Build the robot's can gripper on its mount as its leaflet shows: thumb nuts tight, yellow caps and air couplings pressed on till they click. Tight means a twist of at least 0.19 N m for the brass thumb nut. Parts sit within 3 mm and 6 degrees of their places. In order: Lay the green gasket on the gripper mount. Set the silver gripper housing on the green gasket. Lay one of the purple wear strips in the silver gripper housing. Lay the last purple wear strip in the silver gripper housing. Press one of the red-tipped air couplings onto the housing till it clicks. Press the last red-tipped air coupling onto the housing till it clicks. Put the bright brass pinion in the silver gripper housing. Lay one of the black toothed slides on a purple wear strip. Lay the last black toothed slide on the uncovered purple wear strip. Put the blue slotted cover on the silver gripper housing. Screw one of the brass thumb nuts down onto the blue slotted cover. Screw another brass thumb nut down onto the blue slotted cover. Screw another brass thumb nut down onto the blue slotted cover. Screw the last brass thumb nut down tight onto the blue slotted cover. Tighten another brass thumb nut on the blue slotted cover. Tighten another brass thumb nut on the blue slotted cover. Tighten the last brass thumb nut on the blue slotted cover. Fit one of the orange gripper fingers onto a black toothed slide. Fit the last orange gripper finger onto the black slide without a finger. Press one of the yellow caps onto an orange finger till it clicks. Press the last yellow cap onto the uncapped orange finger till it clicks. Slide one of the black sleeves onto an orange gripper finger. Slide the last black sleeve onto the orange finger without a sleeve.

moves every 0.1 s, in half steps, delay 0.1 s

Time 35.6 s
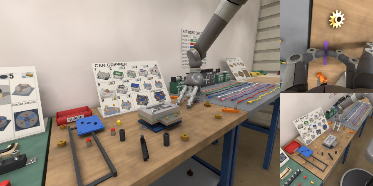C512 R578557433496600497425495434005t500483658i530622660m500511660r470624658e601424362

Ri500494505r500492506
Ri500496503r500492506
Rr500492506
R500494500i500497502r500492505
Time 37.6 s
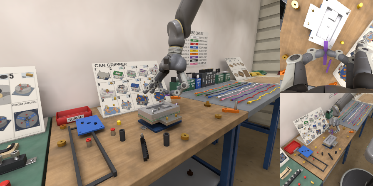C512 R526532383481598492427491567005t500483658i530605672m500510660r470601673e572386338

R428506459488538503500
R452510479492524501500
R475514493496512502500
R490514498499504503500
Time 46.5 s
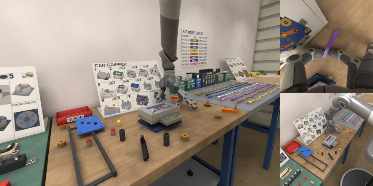C512 R539557418504600498595495470009t500482657i530625657m500514660r470621660e532422345

Rt500503500m500495500
Rt500504500m500495500
Rt500500499i500499501m500498499r500503497
Rt500502499i500495504m500496497r500499500
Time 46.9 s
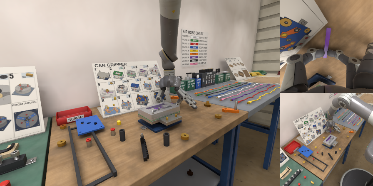C512 R539557418504600498595495470005t500483658i530625657m500511661r470621660e532422345

Ri500493506r500496503
R500496500t500503499i500493506m500495498r500495504
R500486500i500492506r500497502
R498474496500502500500i500492506r500498501
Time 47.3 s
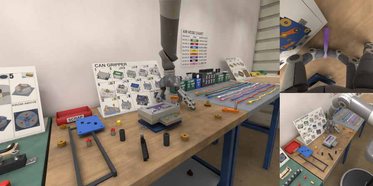C512 R540556418504600498595495470005t500483658i530618663m500511660r470613667e532422345

R494462487499506503500i500492505
R489450474496510506500t500504498i500492505
R479438452492520508500
R469430433491530508500i500493504r500505497
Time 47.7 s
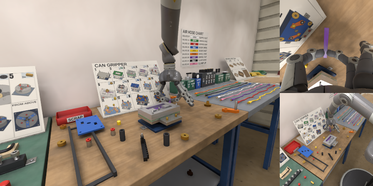C512 R537545412500600495592498461005t500483658i530607670m500511660r470606672e532411340

R461434414491534508500
R457444405489536509500
R456462403488536507500i500497501
R455478400487536506500
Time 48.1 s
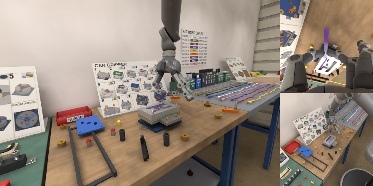C512 R529534395492599491580501441005t500483658i530602673m500511660r470609669e531400329

R452494394487536506500
R453504396487534506500
R461506414487528506500
R471506438489520505500
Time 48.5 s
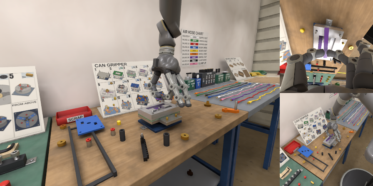C512 R518533370484598485560497420004t500483658i530600673m500511660r470610669e528391315

R483510466494512502500
R494514485
R498510496498500501500
hold
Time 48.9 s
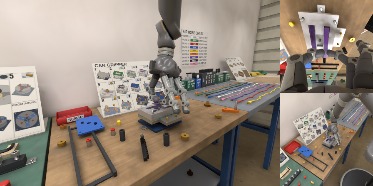C512 R516535365482597483556496417004t500483658i530600673m500511660r470610669e527391314

hold
hold
hold
R497500499
R495500498
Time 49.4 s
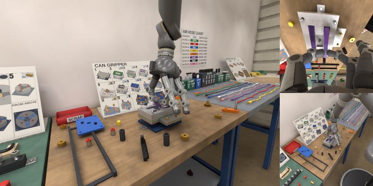C512 R516535365482597483556496417004t500483658i530600673m500511660r470610669e527391314

R494502496500502500500
R495504498
R497506499
R500508500
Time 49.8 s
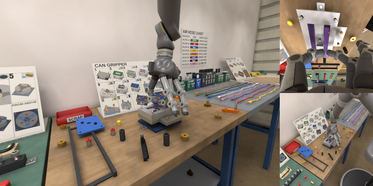C512 R515536365482597483555496417004t500483658i530600673m500511660r470610669e526392314

R500510500
R502510499
R503510497
R503510497
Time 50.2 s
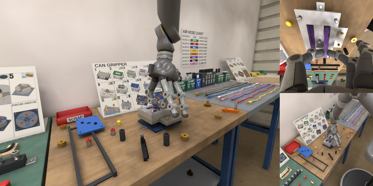C512 R515538365482597483555496417004t500483658i530600673m500511660r470610669e525393315

R502510499
R503510501
R503510503
R507506506
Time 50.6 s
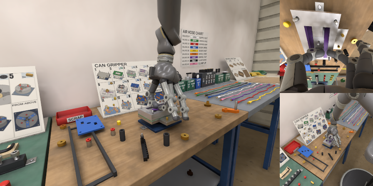C512 R515540365482597483555496417005t500483658i530600673m500511660r470610669e525394316

R500500500
R497500497
hold
hold
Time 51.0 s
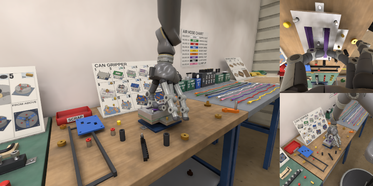C512 R515540365482597483555496417005t500483658i530600673m500511660r470610669e525394316

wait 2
Rt500503499m500497499
R500502500t500501500m500499500r500501500
Rt500499500m500501500
Rt500498500m500502500
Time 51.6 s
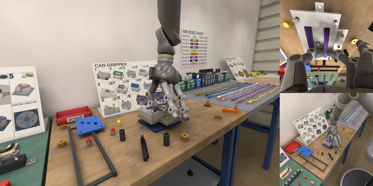C512 R515540364482597483555496417005t500483658i530600673m500511660r470610669e525394316

Rt500496499m500504500r500500501
Rt500495500m500506501r500500501
Rt500493501i500512493m500510501r500506495
Rt500496500i500518489m500509501r500508494
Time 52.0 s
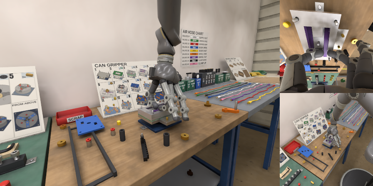C512 R515540364482597483555496417010t500480658i530600673m500513659r470610669e525394316

Ri500518488m500508501r500511491
Ri500512491m500506501r500509492
Rt500501500i500508494m500504501
Rt500502500i500505496r500505496
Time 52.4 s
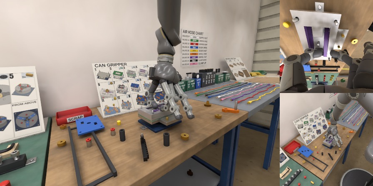C512 R515540365482597483555496417022t500476657i530620660m500522659r470618663e525394316

Ri500503498m500501501
Rr500505496
Ri500502498r500504496
R500498500t500494500i500501499m500506501
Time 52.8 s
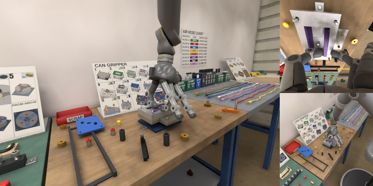C512 R515540364482597483555496417021t500478657i530624658m500522659r470622660e525394316

R500486500m500507502r500503497
R500474500502496499500r500503497
R497476499510474498500m500500499
R495486498516448497500m500498499
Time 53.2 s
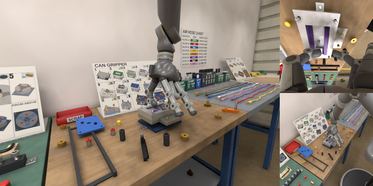C512 R515537365483597484558497419032t500473657i530625657m500528661r470621660e526391313

R492494497519430498500r500503497
R492498497519422498500
R492498497516420497500m500499500
R492498497515418495500r500503497
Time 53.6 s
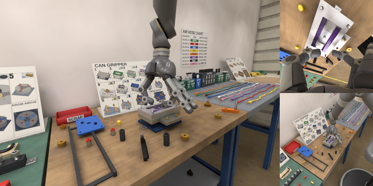C512 R514536364490599490589504454031t500472657i530625657m500526660r470620661e527388311

R490500498513418494500
R490502498513418494500r500503497
R493502499510426493500r500506494
R495502498508436492500
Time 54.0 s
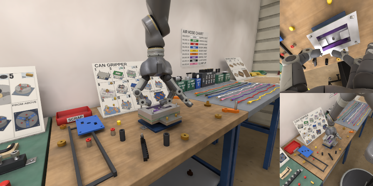C512 R512536363498600497599503516031t500472657i530625657m500526660r470618663e529386309

R495502498505452496500
R497502497503470497500
R499502498501486497500
hold
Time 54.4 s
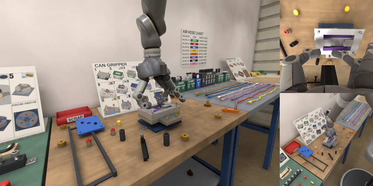C512 R511536363502600501585497552031t500472657i530625657m500526660r470619662e529386308

R500500500
hold
hold
R500504500
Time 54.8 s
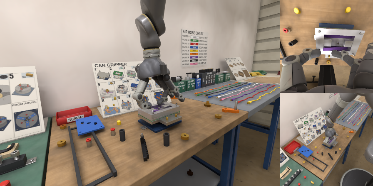C512 R511536363503600501585497553031t500472657i530625657m500526660r470619662e529386308

R500510500
R500512500
R500512500
R500512500
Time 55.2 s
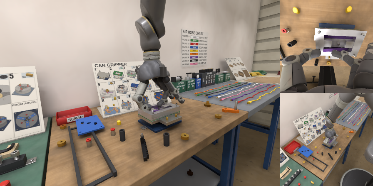C512 R511538363503600501585497553031t500472657i530625657m500526660r470619662e528387309

R501512502
R501510502
R500506500
R500500500
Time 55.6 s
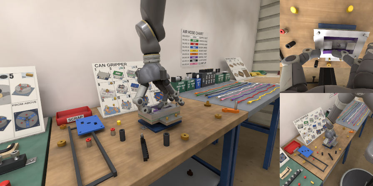C512 R511540363503600501585497553030t500472657i530625657m500526660r470619662e527389311

Rt500500501
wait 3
Rt500500501
hold
R503500501
R505500502
R509500505
R509500505
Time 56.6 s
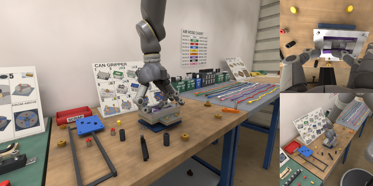C512 R511540363503600501585497553030t500472658i530625657m500526660r470619662e527389311

R509500505
R509500505
R509500505
R507500506
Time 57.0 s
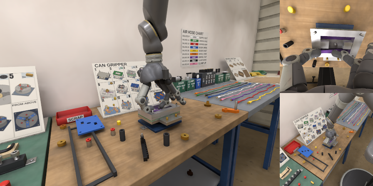C512 R513540364503600501585497553030t500472658i530625657m500526660r470619662e528388312

R504500505
hold
hold
R499492498t500501499
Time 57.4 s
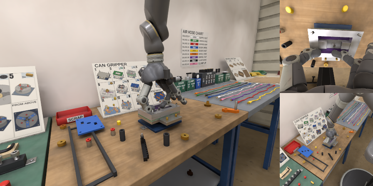C512 R514540365503600501585497553030t500472658i530625657m500526660r470619662e529388312

R498482496
R499478498t500500499
R503478501
R503482503
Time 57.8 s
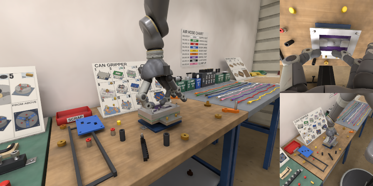C512 R514536364503600501585497553030t500473658i530625657m500526660r470619662e530386310

R501486502
R498492501
hold
hold
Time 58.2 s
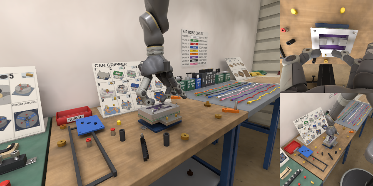C512 R514534365503600501585497553030t500472657i530625657m500526660r470619662e531385309

hold
Rt500498504m500502503
Rt500487512m500516513
Rt500461521m500539519
Rt500445516m500549515
Rt500452507m500542506
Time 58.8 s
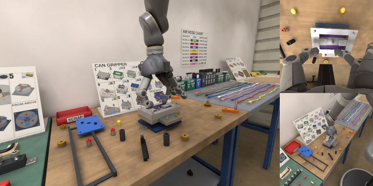C512 R514534365503600501585497553061t500459670i530625657m500543674r470619662e531385309

Rt500470498
Rt500485496m500515497
hold
Rt500497499
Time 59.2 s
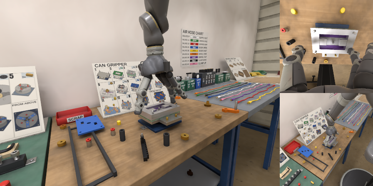C512 R514534365503600501585497553152t500410677i530625657m500586679r470619662e531385309

Rt500507500m500492500
Rt500512500m500488500
Rm500488500
Rt500509499m500489499
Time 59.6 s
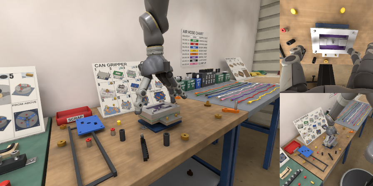C512 R514534365503600501585497553144t500415677i530625657m500582679r470619662e531385309

Rt500507500m500489500
Rt500507500m500488500
Rt500507500m500488500
Rt500507499m500488500
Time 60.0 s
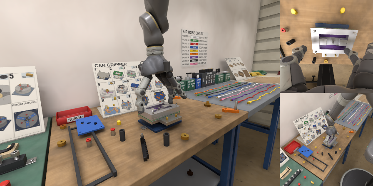C512 R514534365503600501585497553117t500426677i530625657m500566678r470619662e531385309

Rt500507499m500488500
Rt500508499m500488500
Rt500509500m500488500
Rt500509500m500488500
